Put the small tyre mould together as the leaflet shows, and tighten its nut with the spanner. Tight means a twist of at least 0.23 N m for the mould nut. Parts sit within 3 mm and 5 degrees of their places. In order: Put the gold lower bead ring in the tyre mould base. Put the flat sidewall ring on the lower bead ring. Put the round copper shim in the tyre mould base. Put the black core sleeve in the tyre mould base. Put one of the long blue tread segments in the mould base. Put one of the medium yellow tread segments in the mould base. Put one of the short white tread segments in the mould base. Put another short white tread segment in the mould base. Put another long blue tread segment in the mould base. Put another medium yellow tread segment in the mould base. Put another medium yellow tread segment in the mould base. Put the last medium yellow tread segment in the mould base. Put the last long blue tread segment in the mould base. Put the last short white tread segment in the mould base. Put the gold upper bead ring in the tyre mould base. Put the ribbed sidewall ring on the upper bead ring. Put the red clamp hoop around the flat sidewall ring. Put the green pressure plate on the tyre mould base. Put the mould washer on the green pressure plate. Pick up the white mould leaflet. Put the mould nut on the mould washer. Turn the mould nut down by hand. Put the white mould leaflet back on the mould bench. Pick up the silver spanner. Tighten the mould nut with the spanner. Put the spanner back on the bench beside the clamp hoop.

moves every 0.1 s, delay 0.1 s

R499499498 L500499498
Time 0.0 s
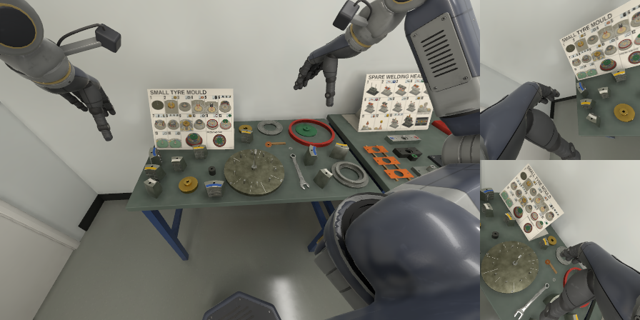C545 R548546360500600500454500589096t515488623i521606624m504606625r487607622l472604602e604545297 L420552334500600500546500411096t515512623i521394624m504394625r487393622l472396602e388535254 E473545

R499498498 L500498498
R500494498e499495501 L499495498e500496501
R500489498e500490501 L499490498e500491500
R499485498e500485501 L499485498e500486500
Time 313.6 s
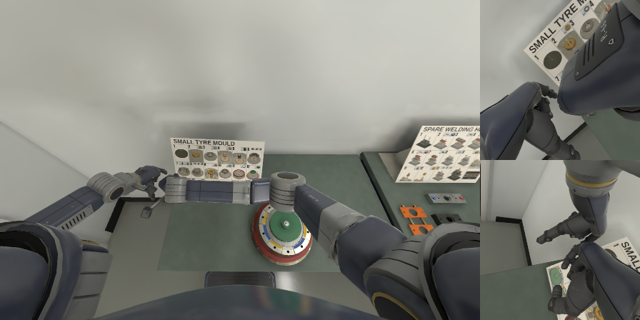C556 R432658314500600500428500570018t517524606i517570607m507544574r490540566l478539559e531604294 L415656325500600500482500402072t515512623i515395623m506456574r490460566l479461560e376579234 E500556

R501499499e499506502 L501499499e498502501
R501498499e500508504 Le497503501
Re499509504 L501498499e497504501
Re499510504 Le497504500
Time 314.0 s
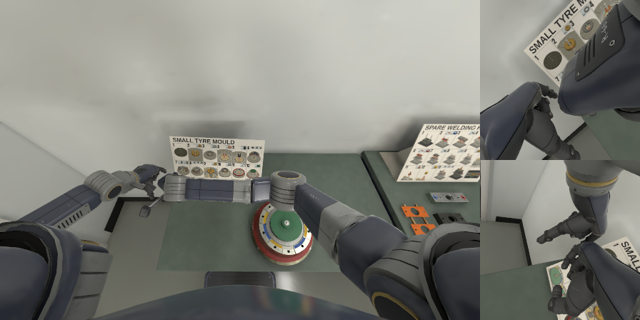C556 R432654314500600500428500570018t517524606i517570607m507544574r490540566l478539559e531603295 L415652325500600500482500402072t515512623i515395623m506456574r490460566l479461560e375576234 E500556

Re499511505 Le496504500
Re498512505 Le496505501
Re498513505 Le497505501
Re497513505 Le497505501
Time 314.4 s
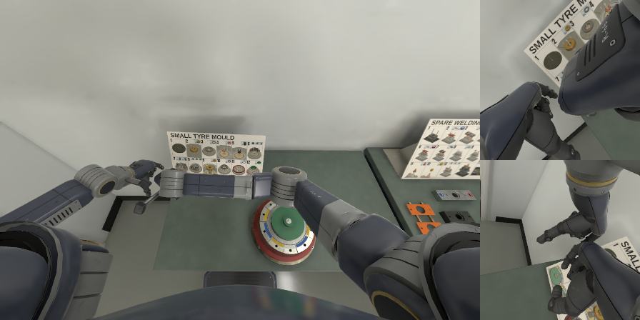C556 R432647314500600500428500570018t517524606i517570607m507544574r490540566l478539559e531601297 L415645325500600500482500402072t515512623i515395623m506456574r490460566l479461560e374571233 E500556

Re497513505 Le497505501
Re497513505 Le497505500
Re497512505 Le498506500
Re497511504 Le498505500
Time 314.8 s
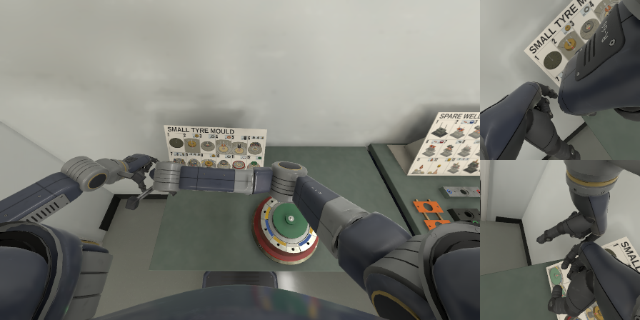C556 R432638314500600501428499570018t517524606i517570607m507544574r490540566l478539559e530597299 L415636325500600500482500402072t515512623i515395623m506456574r490460566l479461560e373565233 E500556

R501499499e497510504 Le499504500
Re497509503 L501500499e499504500
R501500499e497507503 Le499504500
Re497506502 Le500504500
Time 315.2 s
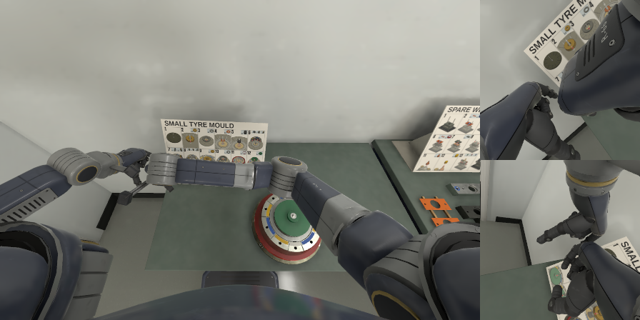C556 R432630314500600500428500570018t517524606i517570607m507544574r490540566l478539559e529595301 L415628325500600500482500402072t515512623i515395623m506456574r490460566l479461560e372559233 E500556

hold
Re498502501 Le500502501
hold
hold
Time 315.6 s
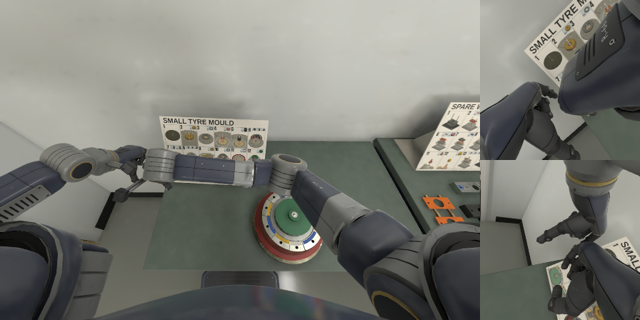C556 R432626314500600500428500570018t517524606i517570607m507544574r490540566l478539559e529593302 L415625325500600500482500402072t515512623i515395623m506456574r490460566l479461560e372557233 E500556

hold
hold
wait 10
Rt501498504i500504506m499500504r500500501
Rt501489513i500514515m499501520r500499514l501498506
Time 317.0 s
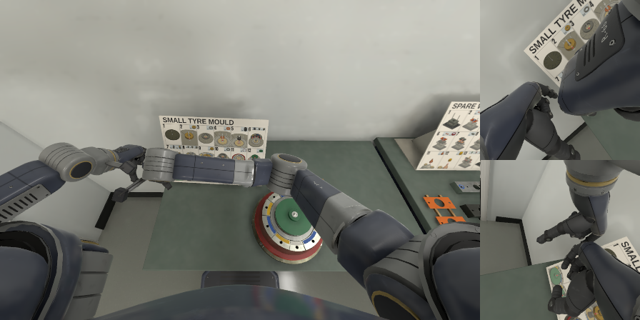C556 R432626314500600500428500570018t517524606i517570607m507544574r490540566l478539559e529593301 L415625325500600500482500402072t515512623i515395623m506456574r490460566l479461560e372557233 E500556

Rt502476517i501527516m498522542r498511539l501501526
Rt498469511i504529508m498555544r497545552l497524546
Rt498477503i505518501m499553527r497560539l492559537
Rt498489499i503507499m500536507r499550514l493561514
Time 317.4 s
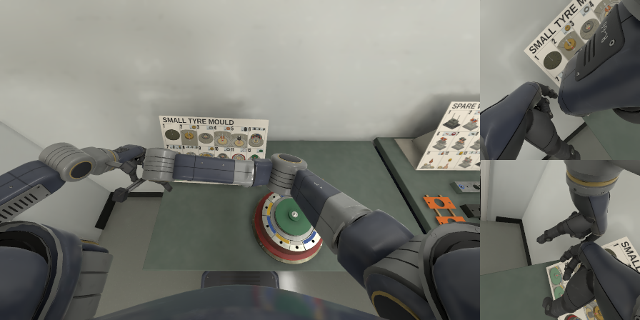C556 R432626314500600500428500570068t518500624i518599625m504567619r488553609l479541590e529593301 L415625325500600500482500402072t515512623i515395623m506456574r490460566l479461560e372557233 E500556

Rt499496499m500516500r501525500l496535497
Rm500508499r501511498l500512495
Rl500506497
hold
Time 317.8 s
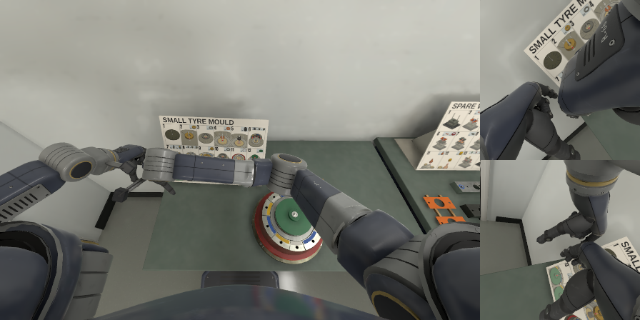C556 R432626314500600500428500570096t515488623i521606624m504605626r488604622l471600605e529593301 L415625325500600500482500402072t515512623i515395623m506456574r490460566l479461560e372557233 E500556

hold
hold
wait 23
R501482499t500511501i500491501m500494500r500495500l501496502
R501463499t500517501i500485501m500487500r500489500l501491505
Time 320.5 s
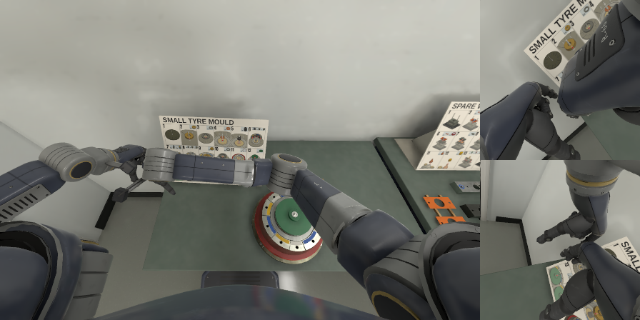C556 R433626314500600500428500570096t515489623i521605624m504606625r488606622l472604602e529593301 L415625325500600500482500402072t515512623i515395623m506456574r490460566l479461560e372557233 E500556

R501450498t500516501i500486500m500487500r500489499
R501445499t500514500i500488500m500488500r500490499l500494503e488471510
R501445499t500514500i500487500m500488500r500489500l500492503e488467510
R502450500t500513500i500487500m500488500r500487500l500491502
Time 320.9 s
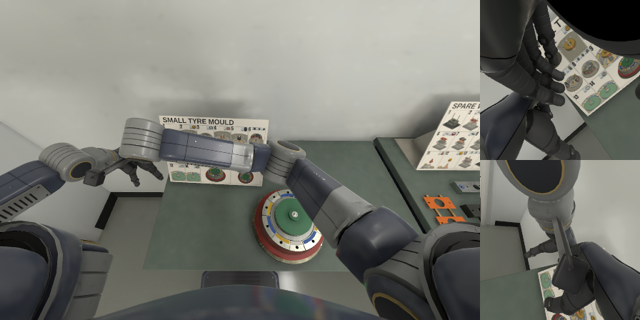C556 R432603314500600501428499570064t515509624i521586625m504590625r488592621l472595607e525584305 L415625325500600500482500402072t515512623i515395623m506456574r490460566l479461560e372557233 E500556

R506465507497504500500t500510500i500489500m500488500r500488500l500489501
R512481516494508500500t500502500i500495500m500489500r500488500l500487500
R521492530490513500500t500501500i500497500m500495500r500495500l500490500
R527497541487518501500t500498500i500499500m500501500r500495500l500494500
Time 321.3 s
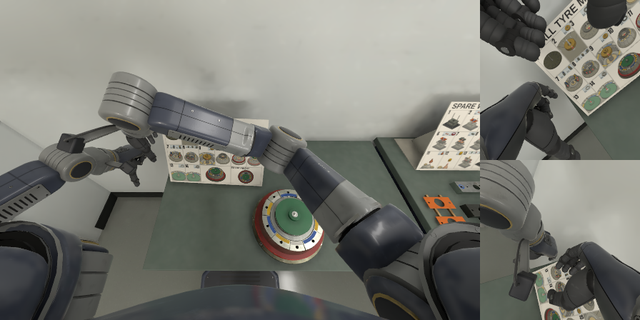C556 R437590322499600491437506577040t515519624i521574625m504574625r488575621l472577609e524575308 L415625325500600500482500402072t515512623i515395623m506456574r490460566l479461560e372557233 E500556

R531500547485521502500t500504500i500497500m500501500
R533500549484522503500t500502500i500499500m500497500
R534500549485522505500t500502500i500499500m500498500e517495507
R534500548486522506500t500506499i500497500m500497500
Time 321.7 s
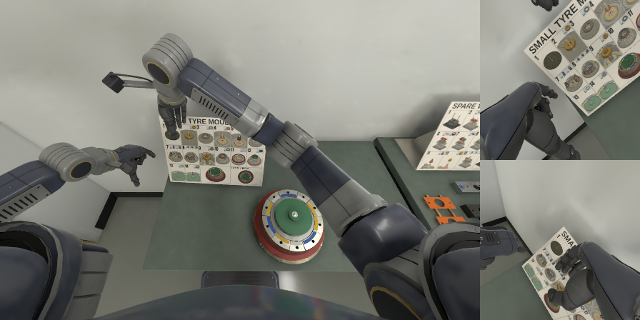C556 R451590343488594469465525590036t515521624i521572625m504573625r488573621l472575609e531574311 L415625325500600500482500402072t515512623i515395623m506456574r490460566l479461560e372557232 E500556

R535500548486522507500t499500500i500501500m500499500
R535501547486522509500
R535501547487522510500
R533501544489521510500t500499500
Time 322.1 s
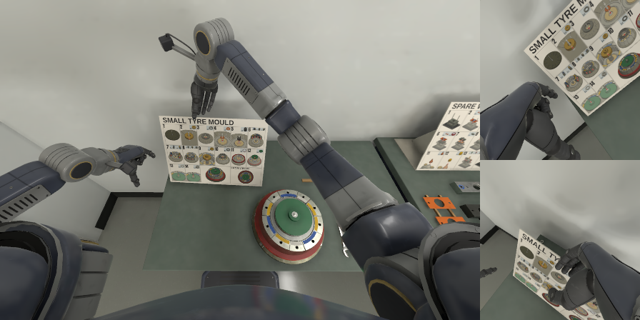C556 R465590364463583458491542590035t515522624i521572625m504572625r488573621l472575609e537572313 L415625325500600500482500402072t515512623i515395623m506456574r490460566l479461560e372557232 E500556

R527505534492517508500
R519511523495512506500
R509519511498507503500
R504524502
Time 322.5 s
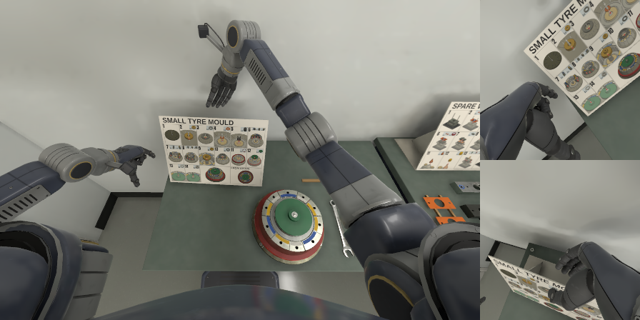C556 R472594376448575458503551586036t515522624i521573625m504572625r488573621l472575609e540571313 L415625325500600500482500402072t515512623i515395623m506456574r490460566l479461560e372557232 E500556

R501516499501500500500
hold
hold
hold
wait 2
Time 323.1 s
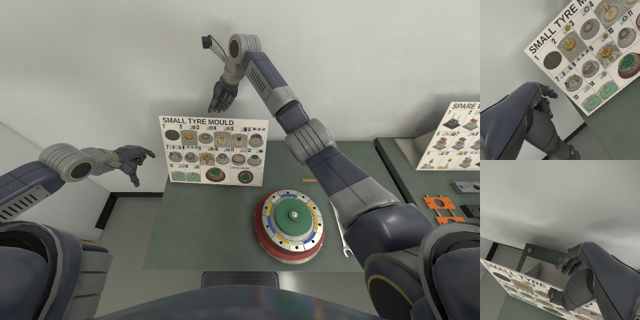C556 R473599376448575459504550586036t515522624i521573625m504572625r488573621l472575609e541575312 L415625325500600500482500402072t515512623i515395623m506456574r490460566l479461560e372557232 E500556

R502499498
hold
hold
R501498498
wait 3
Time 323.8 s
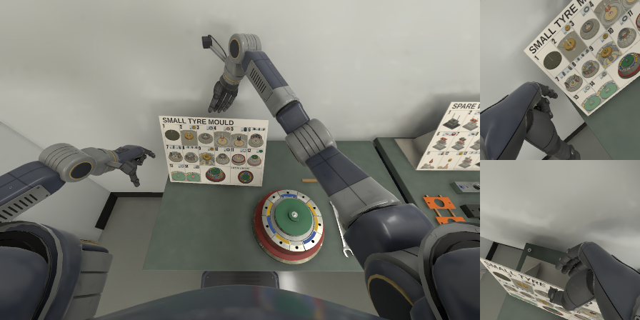C556 R473599376448575459504550586036t515522624i521573625m504572625r488573621l472575609e541575312 L415625325500600500482500402072t515512623i515395623m506456574r490460566l479461560e372557232 E500556

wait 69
R501508493t500504500i500496500m500496500r500496500l500495500e505507499 Lt500490502i500509502
R501517488t500505500i500495500m500495500r500495500 Lt501484501i500518498
R502521486i500495500m500495500r500495500l500495500 Lt500484497i500517495
R502520486t500504500i500495500m500495500r500495500l500495500 Lt500488492i500514487
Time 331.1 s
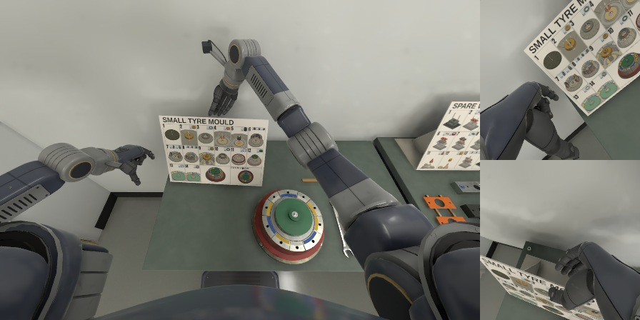C556 R473604373448575459504550587028t515526624i521569625m504568625r488569621l472571609e544581311 L415625325500600500482500402052t515500624i515410624m506456574r490460566l479461560e372556232 E500556

R501519487t500504500i500495500m500495500r500495500l500495500 Lt501488484i501511486
R501517489t500504500i500495500m500495500r500495500l500495500 Lt501490486i501510490
R501510493t500504500i500495500m500495500r500495500l500495500 Lt500489491i501510496
Rt500504500i500495500m500495500r500495500l500495500 Lt499495498i500502498
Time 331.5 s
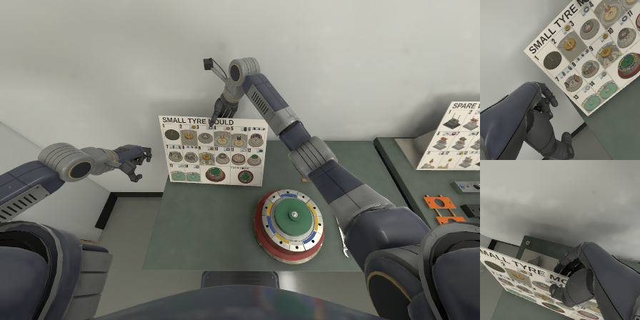C556 R473611369448575459504550587018t515530624i521563625m504563625r488563621l472565609e545587308 L415625325500600500482500402031t516485610i516424609m506456574r490460566l479461560e372557232 E500556

R501499498t500504500i500495500m500495500r500495500l501495500 Lt501488497i502510496m500500498r500499498l500499498
Rt500504500i500495500m500495500r500495500l501495500 Lt501497499i500502500m500500501r499500500l500499500
Rt500504500i500495500m500495500r500495500l500495500 Lm500500501r500500501l500500501
Rt500504500i500494500m500495500r500495500l500495500 Lt500501501m500500501
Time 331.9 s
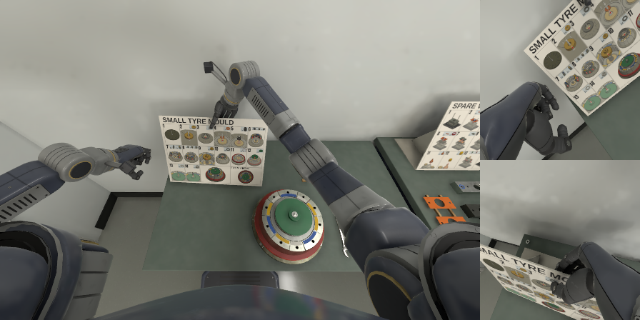C556 R472612368448575459504550587007t515534624i521557626m504556625r488557622l473559609e546588308 L415625325500600500482500402015t517475606i518433606m506456573r490460565l479461559e372557232 E500556

Rt500504500i500495500m500496500r500496500l500496500 Lt500495499i501507498m500500499r500500499l500500499
Rt500505500m500500499 Lt500499500i500499500m500500499r500500499l501500500
Rt501509497i500495498m500498498r500494500l500495500 Li500498500m500500501r500500501
Rt503525488i499486493m500493496r500496498 Lm500500501r500500501
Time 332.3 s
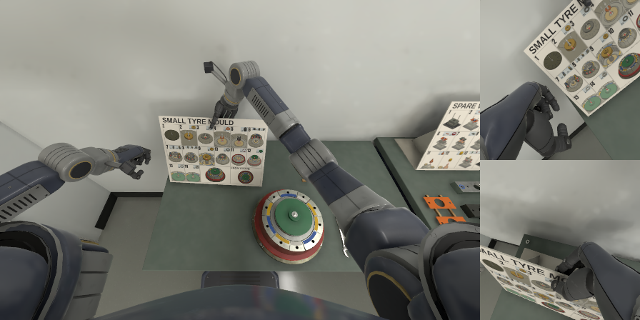C556 R473612368448575459504550586001t515537625i521552626m504553626r488552622l472553609e546588308 L415625325500600500482500402013t517473606i518434607m506457574r490460565l479461559e372557232 E500556

Rt506539477i498478488m501488494r501493497
Rt506542474i498477487r501492496l502497499
Ri497476487m501489494r501493497
R502499499t506540475
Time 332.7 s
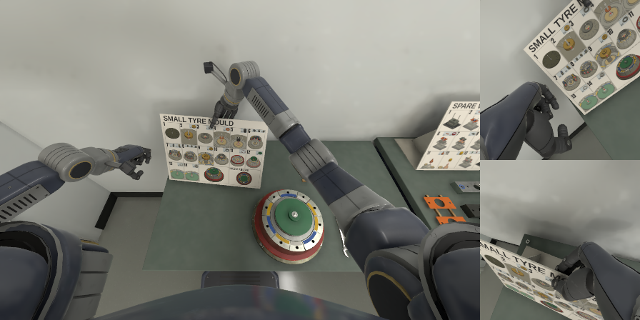C556 R472612368448575459504550587000t516540624i521551625m505551624r487550622l472550609e546588308 L415625325500600500482500402017t517475606i517430607m506457575r490460566l479461560e372557232 E500556

Rm500489495r502493497
Rl500499499
L501499498
hold
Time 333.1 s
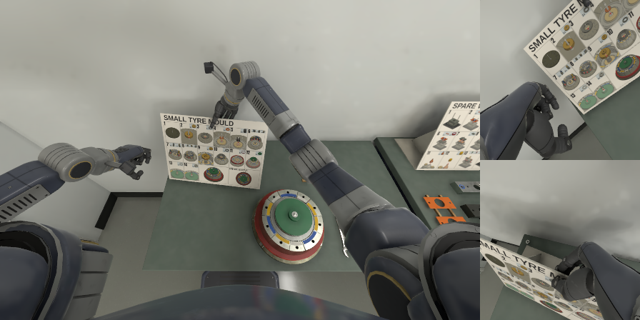C556 R473612368448575459504550587000t516540624i521551625m506551625r487550622l472549609e546588308 L415625325500600500482500402017t517475606i517430607m506457575r490460566l479461560e372557232 E500556

L501499498
hold
hold
R502496501491496503500
R502492501483492506500t505540475r501492496l502500500
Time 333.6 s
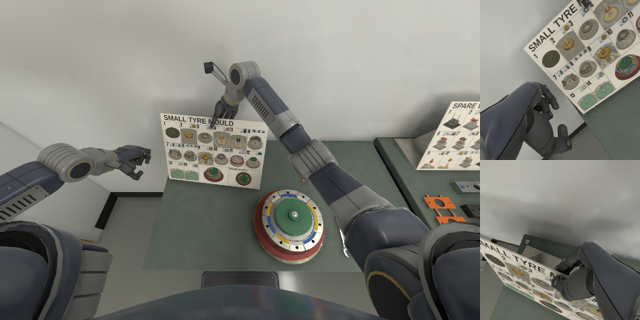C556 R473612368447572454501555584000t516540624i521552625m506551625r488550622l472548608e545586309 L415625325500600500482500402017t517475606i517430607m506457575r490460566l479461560e372556232 E500556

R502484498487494505500l501500500
R505478495495497502500
R518482495
R532489496
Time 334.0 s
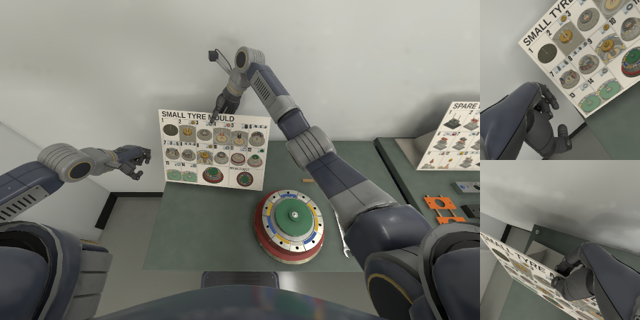C556 R474605367448563443493564577000t516539624i521551625m506550625r487548621l474549608e543580311 L415625324500600500482500402017t517475606i517430607m506457575r490460566l479461560e372556231 E500556

R544496497
R550499497e530508497
R551499497e531507496
R551499497e528506495
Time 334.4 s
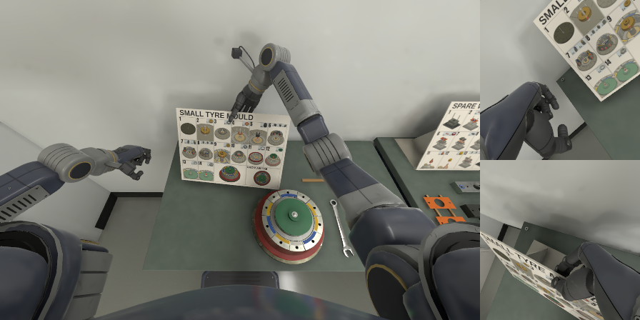C556 R496604366447564443494563577000t516539624i521551625m506551625r487548621l474548608e557585309 L415625325500600500482500402017t517475606i517430607m506457575r490460566l479461560e371557232 E500556

R551498497e526504494
R550498497r502493496
R546499497
R539499497
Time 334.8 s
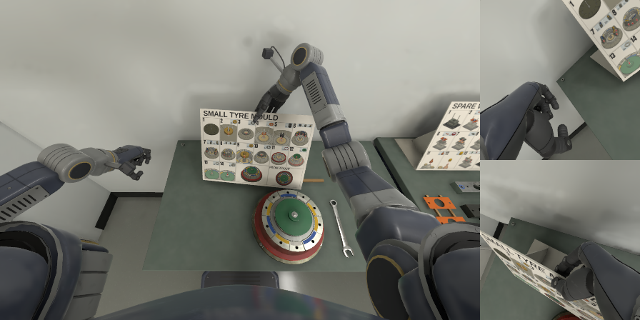C556 R518604365447564443493563577000t516539624i521551625m506550625r487548621l474548608e568588306 L414625325500600500482500402017t517475606i517430607m506457575r490460566l479461560e371557232 E500556

R523499498
hold
hold
hold
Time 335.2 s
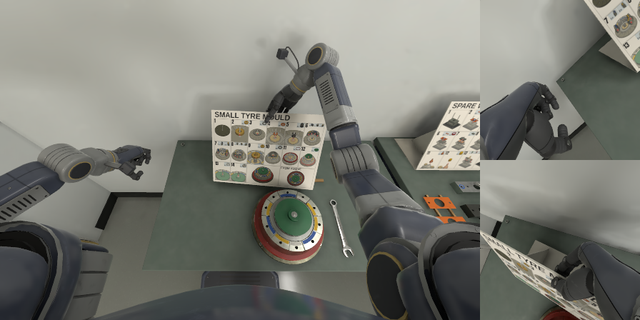C556 R523604365448563443493563577000t517539624i521551625m506550625r487548621l473548608e571588305 L414625325500600500482500402017t517475606i517430607m506457575r490460566l479461560e371557232 E500556

hold
hold
hold
R501499498
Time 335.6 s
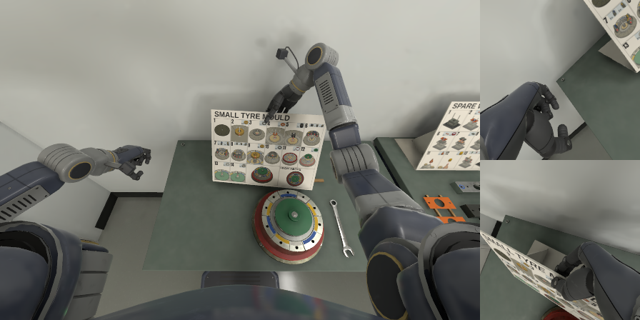C556 R523604365448563443493563577000t517539624i521551625m506550625r487548621l473548608e571588305 L414625325500600500482500402017t517475606i517430607m506457575r490460566l479461560e371557232 E500556

hold
hold
L502508514500492499500
L504517530500484497500
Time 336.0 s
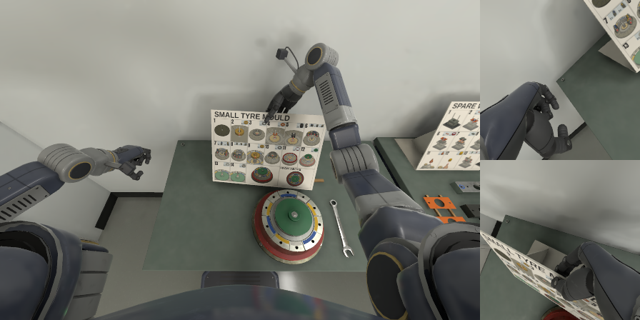C556 R523604365448564443493563577000t517539624i521551625m506550625r487548621l473548608e571588305 L414625326500600500484500401017t517475606i517430607m506457575r490460566l479461560e371557232 E500556

L505524541500478496500
Rt503541474r502492496 L505527547500474496500
L505528549501473495500e517541550
L505528548502473496500e522536549
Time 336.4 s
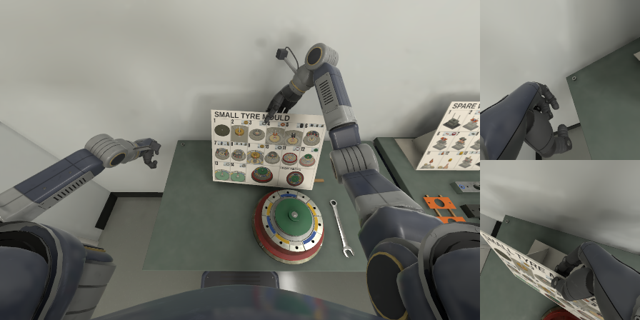C556 R523604365448564443493563577000t516539624i521551625m506550625r487547621l473548608e571588305 L417637345507600500519499402017t517475606i517430607m506457575r490460566l479461560e374573249 E500556

L505528547503473496500e528534548
Rr503491496 L506529548503473496500e532529548
L506529548503473497500e537524549
L506528548504472497500e542519548
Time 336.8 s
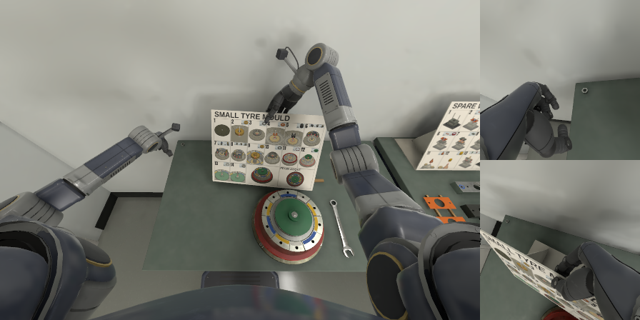C556 R523604365448564443493563577000t516539624i521551625m506550625r487547621l473548608e571588305 L419650367513599507556499417017t517475606i517430607m506457575r490460566l479461560e385587270 E500556

L505528546505471497500e546513547
L505527541505472498500e550507545
L505523530504481499500
L503518521503491499500
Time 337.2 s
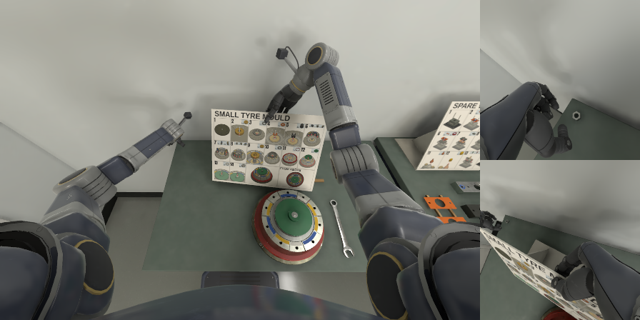C556 R523604365448563443493563577000t516539624i521552625m506550625r487547621l473548608e570588304 L421663388512598518585500448017t517475606i517430607m506457575r490460566l479461560e408593293 E500556

L500510510501496500500
L500502502
L500498499501500500500
Rr503490495
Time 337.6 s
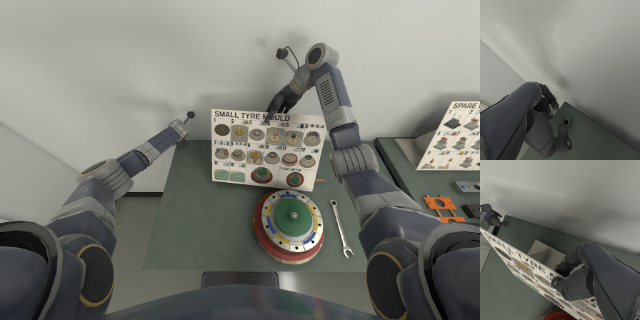C556 R523604365448563443493563577000t516539624i521552625m506550625r487547621l473548608e571588305 L421666391511598519587500451017t517475606i517430607m506457575r490460566l479461560e413593296 E500556

hold
hold
Rt503541475r501493496
L500499499
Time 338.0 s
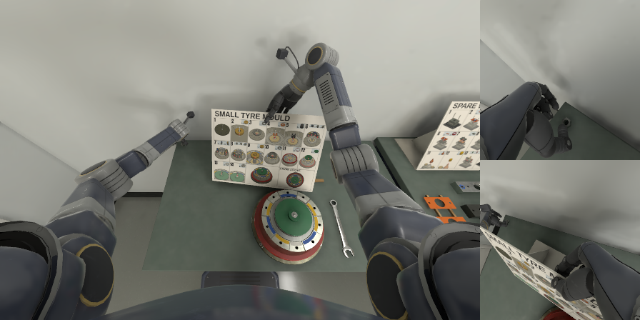C556 R523604365448563443493563577000t516539624i521552625m506550625r489547622l473548608e571588305 L421666391511597520587500451017t517475606i517430607m506457575r490460566l479461560e413594296 E500556

L499499499
hold
Rt503541474r502491495
hold
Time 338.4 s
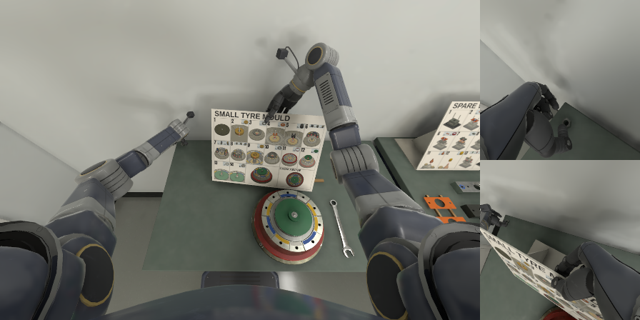C556 R523604365448563443493563577000t516539624i521552625m506550625r489547621l473548608e571588305 L421666391511597520587500451017t517475606i517430607m506457575r490460566l479461560e413594296 E500556

hold
Rr501494496 L502507498500501500500
L504515498500502500500
L504515498
Rr500495497 L502511498
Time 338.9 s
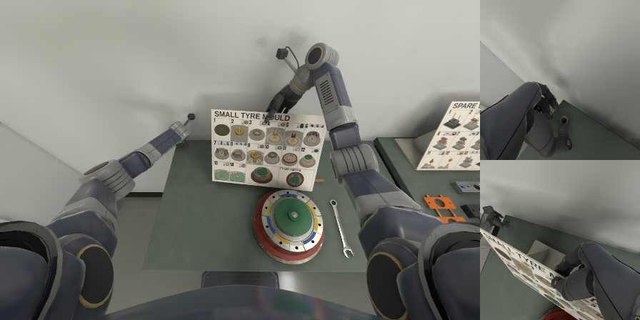C556 R523604365448563443493563577000t516539624i521551625m506550625r489548621l473548608e571588305 L422670391512597519586500450017t517475606i517430607m506457575r490460566l479461560e414595296 E500556

L500508498
L500505499
Rr501493496 L500502499
L500501498
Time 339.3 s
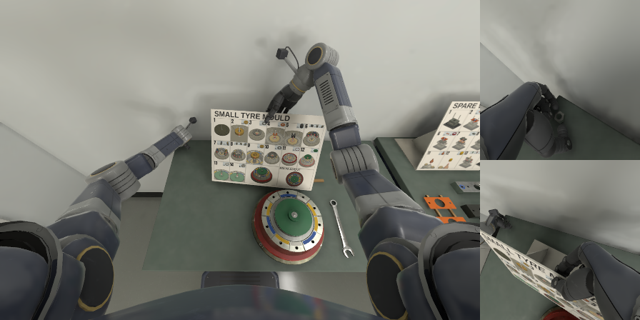C556 R523604365448563443493563577000t516539624i521551625m506550625r488548621l473548608e570588305 L422674391512597519586500449017t517475606i517430607m506457575r490460566l479461560e417596296 E500556

hold
Lt500501501
Lt501497501i500504501
Lt501496501
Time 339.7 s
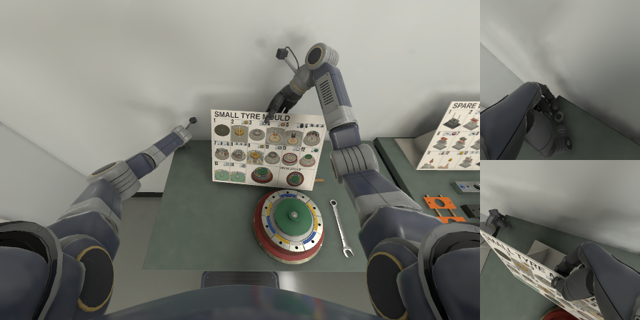C556 R523604365448563443493563577000t516539624i521551625m506550625r488548621l473548608e570588305 L422674391512597519586500449017t517475606i517430607m506457575r490460566l479461560e417596297 E500556

Li501505500
L500501498t500497500i500505500
Li501505500
Lt500498500i500505500
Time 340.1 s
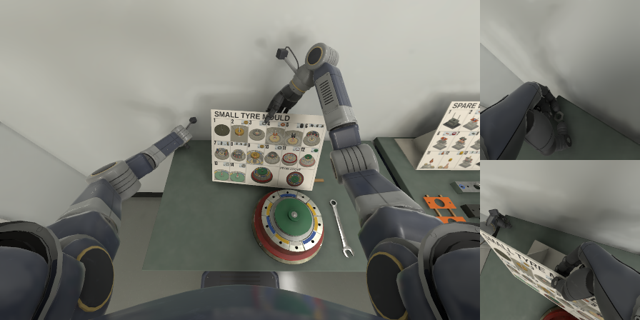C556 R523604365448563443493563577000t516539624i521551625m506550625r488548621l473548608e570588305 L422674391512597519586500449010t518471606i518436608m506457574r490460566l479461560e417596297 E500556

Lt500497500i501505500
Lt500497500i500505500
Lt500500499i500501500
Lt500498499i500502498m500500498r500500498l500500498
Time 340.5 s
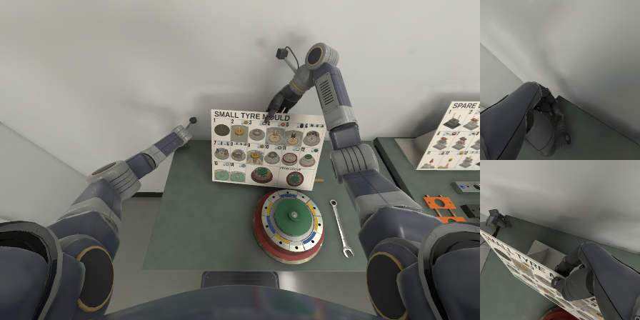C556 R523604365448563443493563577000t516539624i521551625m506550625r488548621l473548608e570588305 L422674391512597520586500449006t518469606i518441608m506457574r490460566l479461560e417596297 E500556

Lt500495498i501504497m500500497r500500497l500500497
Li501505497m500500497r500500497
Lt500495498i501507497m500500497r500500497l501500497
Lm500500497r500500497
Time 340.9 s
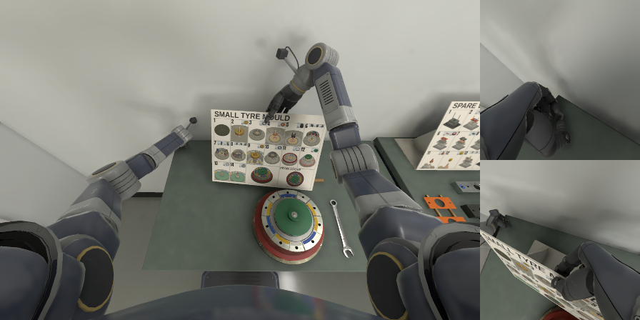C556 R523604365448563443493563577000t516539624i521551625m506550625r488548621l473548608e570588305 L422674391512597519586500449005t518468606i518440607m506457571r490460563l479461557e417596296 E500556

Lm500500497r500500497l501500498
Li501507497m500500497r500500497l500500498
hold
Lm500500497r500499497l500500498
L499501495497500502500
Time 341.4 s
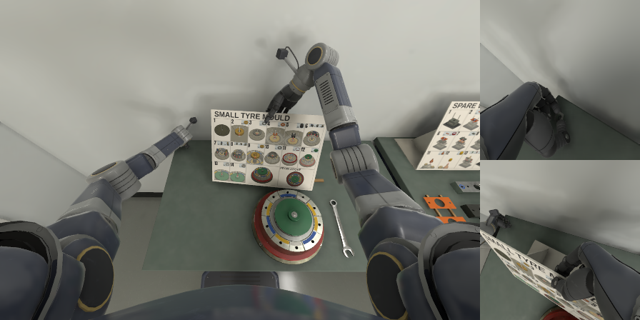C556 R523604365448563443493563577000t516539624i521551625m506550625r488548621l473548608e570588305 L422674391512597519586500449005t518468606i518440608m506456567r490460559l479461554e417596297 E500556

L499500491494500503500m500500497l500499498
L500500489493500504500
Rr501494497 L500500490494500504500m500499498r499499499l500499499
L500500490494500504500
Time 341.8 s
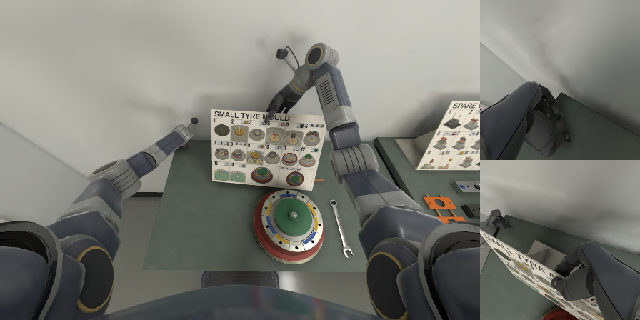C556 R523604365448563443493563577000t516539624i521551625m506550625r488548621l473548608e570588305 L422674388507599513586500449005t518468606i518440608m506456564r491459557l479460552e418595297 E500556

L500500490493500504500
L501500490493500504500m500499500r500498499l500499500
L501499490494500503500
L500496493496500502500
